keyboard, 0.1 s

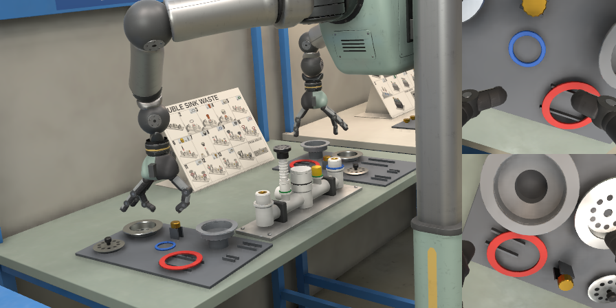R 253 528 2250, 0 100 -1, 99 0 -14, 120, tips 0 -70 145, 23 102 129, 0 68 147, -23 103 129. L -210 529 1543, 1 100 0, 95 -1 -30, 54, tips 0 37 134, 23 -101 131, 0 -35 134, -23 -103 129. Base. Camera 641, -2 25 97, 100 9 0

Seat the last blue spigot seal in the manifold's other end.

R> a1 f1 w11 L> a4 f16 w3 q2
